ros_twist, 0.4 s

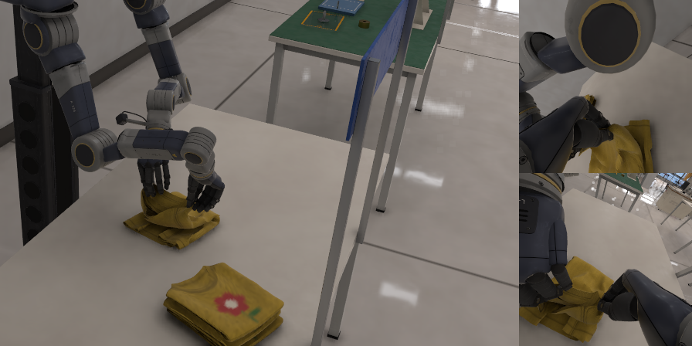R 465 -174 104, -25 -14 -96, 16 97 -18, 0, tips 17 44 125, 18 51 125, 4 50 127, -12 47 121, -28 49 109. L 348 -180 104, 22 -16 -96, -27 94 -22, 0, tips 15 -41 126, 20 -52 126, 6 -50 127, -13 -47 122, -28 -49 109. Base. Camera 1102 -1484 1051, -29 82 -50, 91 39 11

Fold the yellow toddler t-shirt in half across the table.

right_twist: {linear: {x: 0.017, y: 0.023, z: 0.067}, angular: {x: 0.04, y: -0.06, z: -0.02}}
right_gripper: {position: 0.000}
right_thumb: {thumb_x: 0.000, thumb_y: 0.000, thumb_z: 0.000}
right_index: {index_x: 0.000, index_y: 0.000, index_z: 0.000}
right_middle: {middle_x: 0.000, middle_y: 0.000, middle_z: 0.000}
right_ring: {ring_x: 0.000, ring_y: 0.000, ring_z: 0.000}
right_little: {little_x: 0.000, little_y: 0.000, little_z: 0.000}
left_twist: {linear: {x: 0.005, y: 0.061, z: 0.063}, angular: {x: 0.03, y: 0.03, z: -0.12}}
left_gripper: {position: 0.000}
left_thumb: {thumb_x: 0.000, thumb_y: 0.000, thumb_z: 0.000}
left_index: {index_x: 0.000, index_y: 0.000, index_z: 0.000}
left_middle: {middle_x: 0.000, middle_y: 0.000, middle_z: 0.000}
left_ring: {ring_x: 0.000, ring_y: 0.000, ring_z: 0.000}
left_little: {little_x: 0.000, little_y: 0.000, little_z: 0.000}
cmd_vel: {linear: {x: 0.000, y: 0.000}, angular: {z: 0.000}}
